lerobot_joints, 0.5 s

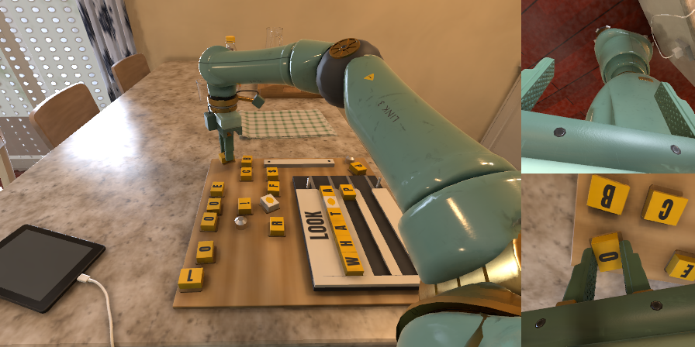R joints -60 141 52 54 147 -95 -35, 622 -403 55, 1 1 -100, -95 33 0, 26. L joints 148 45 -86 113 -96 140 -156, 321 189 315, 0 0 -100, 0 -100 0, 110. Torso joints 272. Base. Head -45 36. Camera 157 -62 403, 57 -57 -59, -71 -71 0
{"right_j1.pos": -59.6, "right_j2.pos": 141.3, "right_j3.pos": 51.8, "right_j4.pos": 54.5, "right_j5.pos": 146.8, "right_j6.pos": -94.8, "right_j7.pos": -34.6, "right_grip.pos": 24, "left_j1.pos": 148.4, "left_j2.pos": 45.5, "left_j3.pos": -86.3, "left_j4.pos": 113.2, "left_j5.pos": -95.6, "left_j6.pos": 139.8, "left_j7.pos": -156.5, "left_grip.pos": 100, "t1.pos": 272.4, "forward.pos": 0.0, "left.pos": 0.0, "turn_left.pos": 0.0, "pan.pos": -45.0, "tilt.pos": 36.0}

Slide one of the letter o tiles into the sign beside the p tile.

{"right_j1.pos": -32.2, "right_j2.pos": 121.5, "right_j3.pos": 31.0, "right_j4.pos": 84.6, "right_j5.pos": 143.0, "right_j6.pos": -92.7, "right_j7.pos": 20.4, "right_grip.pos": 0, "left_j1.pos": 147.9, "left_j2.pos": 45.6, "left_j3.pos": -86.3, "left_j4.pos": 113.6, "left_j5.pos": -95.6, "left_j6.pos": 139.4, "left_j7.pos": -156.1, "left_grip.pos": 100, "t1.pos": 274.6, "forward.pos": 0.2, "left.pos": -0.1, "turn_left.pos": 0.0, "pan.pos": -44.9, "tilt.pos": 36.0}
